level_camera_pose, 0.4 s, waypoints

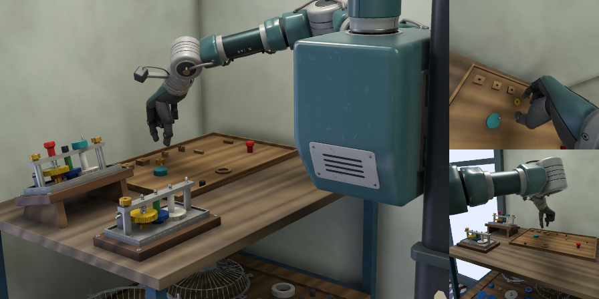R -159 439 1669, 0 100 -1, -55 1 84, 21, tips 15 22 124, 16 72 125, 6 44 74, -10 41 66, -22 39 60. Camera 518, -1 27 96, 100 3 0
R460610667500600499445501584021t500500500i500500500m500500500r500500500l500500500

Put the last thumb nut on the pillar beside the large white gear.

R458618674499600500445500584021r500501500
